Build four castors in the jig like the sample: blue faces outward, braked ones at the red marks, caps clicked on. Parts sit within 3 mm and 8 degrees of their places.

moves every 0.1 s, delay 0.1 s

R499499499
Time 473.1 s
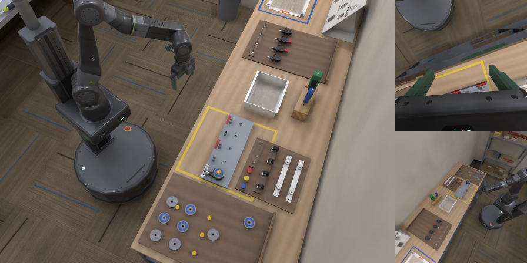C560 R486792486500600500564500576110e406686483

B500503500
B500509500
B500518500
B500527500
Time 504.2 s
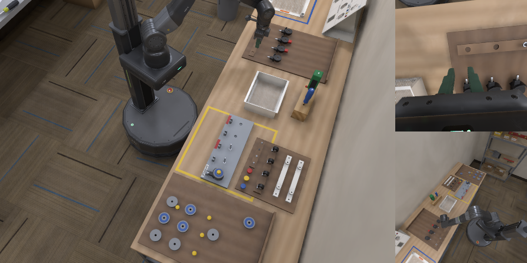C560 R589828587500600499540501592026e518712584

R512500550
R512500550
R514501550
R515504547
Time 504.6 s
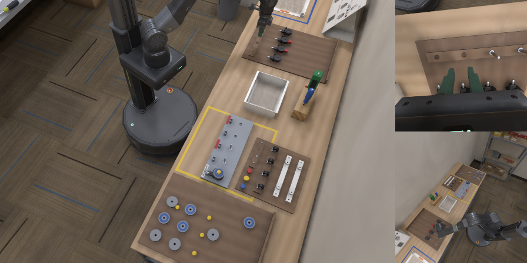C560 R595828610500600500540501592026e520719595

R513510542
R508513529
R502513513
R499508503
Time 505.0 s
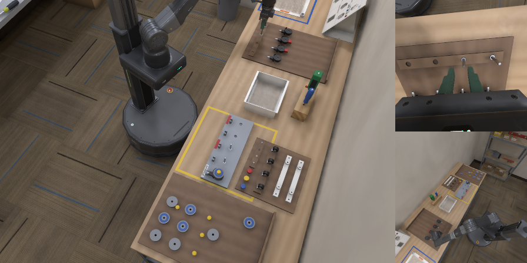C560 R600833625499600499540501592026e524727603

R498503500
hold
hold
hold
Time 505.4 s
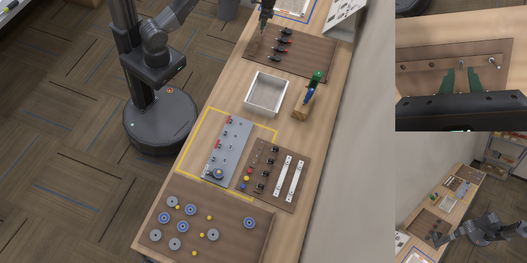C560 R600835626500600500540500592026e524727603

hold
hold
R499500498
hold
R499499499
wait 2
R499504501
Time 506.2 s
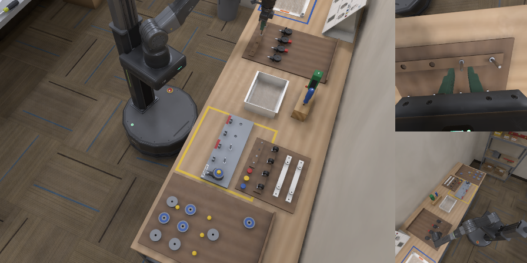C560 R600835625500600500540500592026e524727603

R499510502
R499516501
R499517500
R498513500
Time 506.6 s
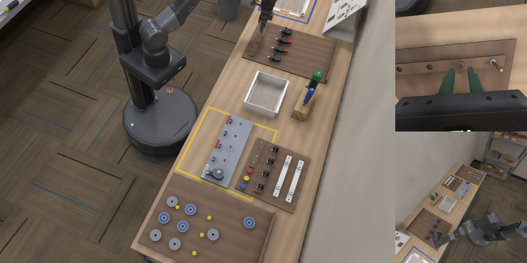C560 R600840626500600500540500592026e526731604

R498508500
R498503499
R499500499
hold
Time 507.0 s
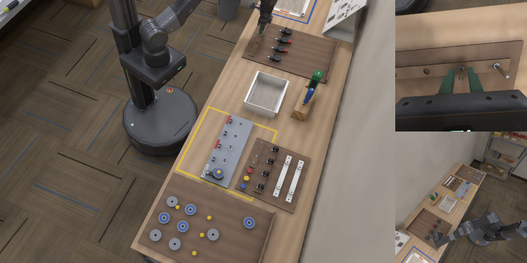C560 R599844626500600500540500592026e526732604

R500499500500500500474
hold
hold
hold
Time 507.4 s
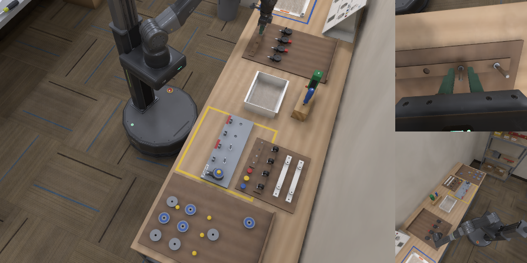C560 R599844626500600500540500592007e526732604

hold
hold
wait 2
R499493499
R499486498
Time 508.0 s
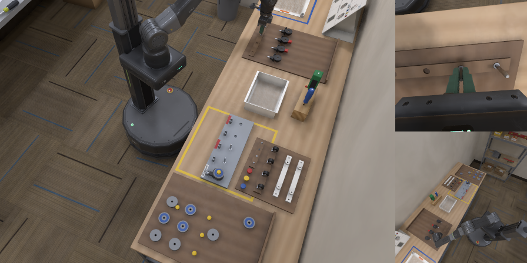C560 R599843626500600500540500592007e526731604

R498473496
R497463492
R494459480
R492464467
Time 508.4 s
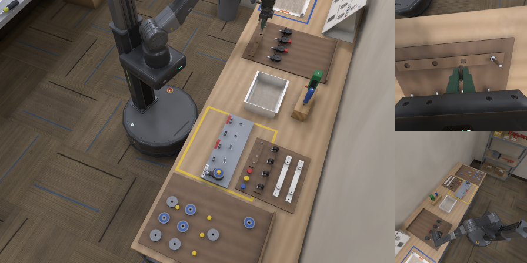C560 R598829621500600500540500592007e521722599

R488475457
R484486453
R483494450
R484497448
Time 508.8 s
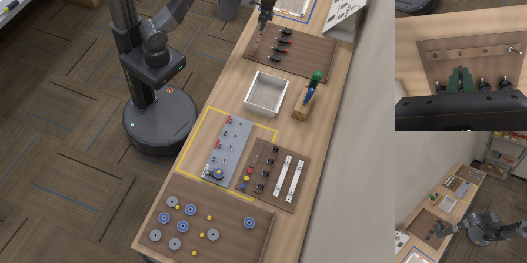C560 R593822601500600500540500592007e516712588

R485499447
R484499447
R485499447
R485499447
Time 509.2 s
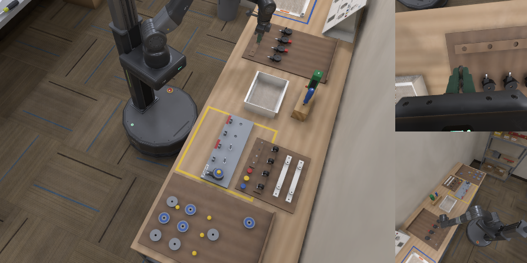C560 R586822578500600500540500592007e513706576

R484499447
R483498448
R484498449
R484499449
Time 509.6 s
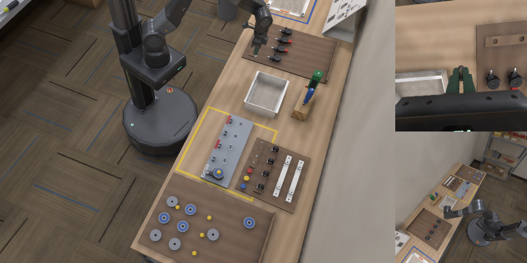C560 R580821555500600500540500592007e510702565

R485500449
R486499449
R486498449
R485498449
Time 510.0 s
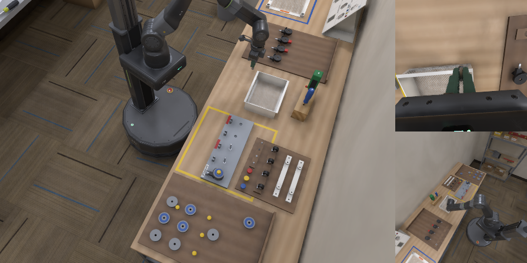C560 R574821532500600500540500592007e508701554

R484498448
R483498448
R482498448
R482499448
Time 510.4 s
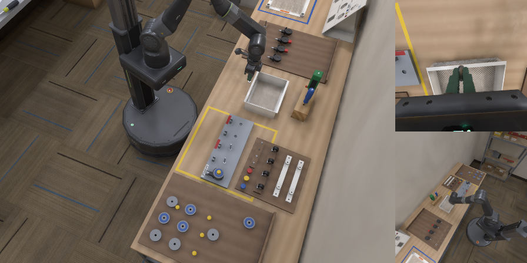C560 R567821509500600500540500592007e506701543

R484499448
R485498448
R484499449
R483501450
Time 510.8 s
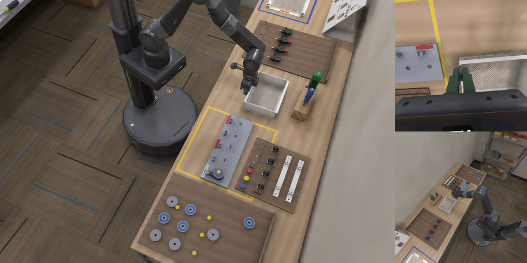C560 R561821486500600500540500592007e505703531

R483501450
R484501450
R485504450
R486508451
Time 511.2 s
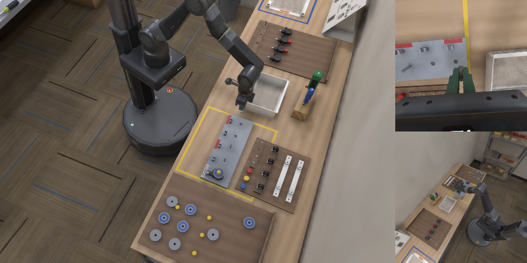C560 R554822463500600500540500592007e504708518

R487518455
R488528462
R492534474
R497533487
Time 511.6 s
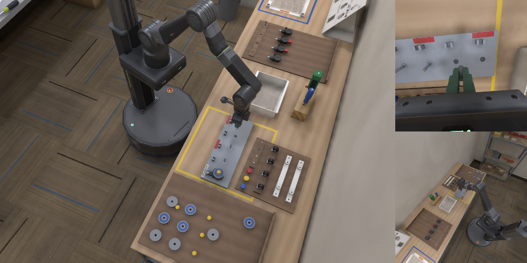C560 R550833446500600501540500592007e507718506

R500525496
R500514499
R499505500
R499501501
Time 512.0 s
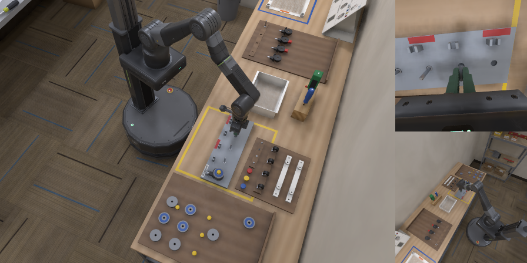C560 R550841445500600500540500592007e509723503

hold
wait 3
R500499502
hold
hold
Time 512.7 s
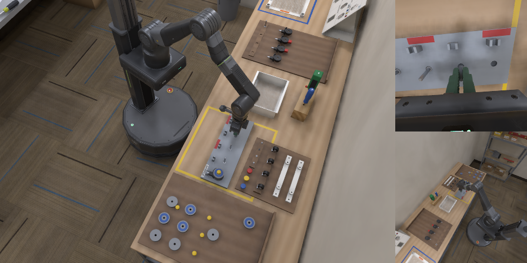C560 R550841445500600500540500592007e509722503

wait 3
R499501501
R499502501
R499503501
R499504500
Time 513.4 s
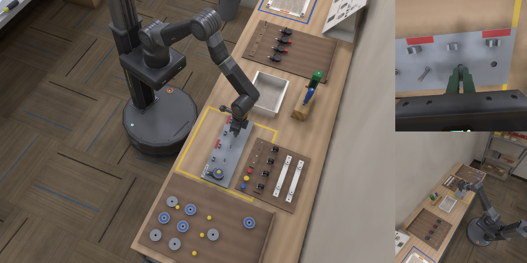C560 R550842445500600500540500592007e509723503

R499504501
R499506501
hold
hold
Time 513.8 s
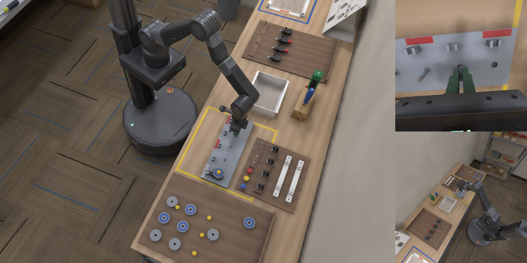C560 R550842445500600500540500592007e510723503

R499502501
R499499500
R499498500
R499498500
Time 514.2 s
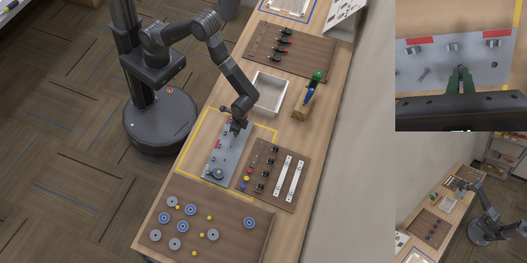C560 R550842445500600500540500592007e509723503

R499499500
R500502500
R500504500
R500504501
hold
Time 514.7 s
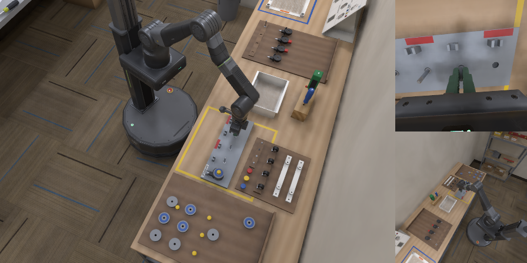C560 R550844445499600500540500592007e510724502

hold
R500500501500500500515
hold
hold
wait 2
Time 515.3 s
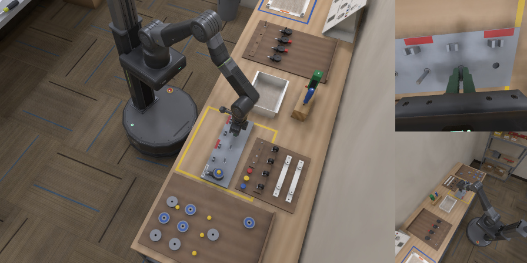C560 R550844445499600500540500592020e510724503

R499499500
R499498500
R500492500
R501485501
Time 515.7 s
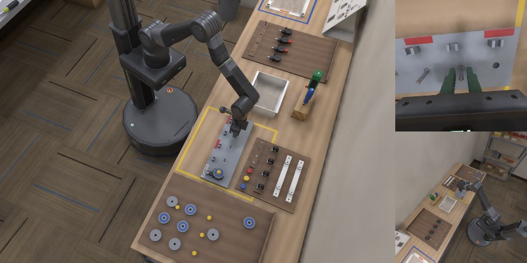C560 R550843445499600500540500592022e510723503

R500475501
R500467504500500500504
R504470518
R509479534
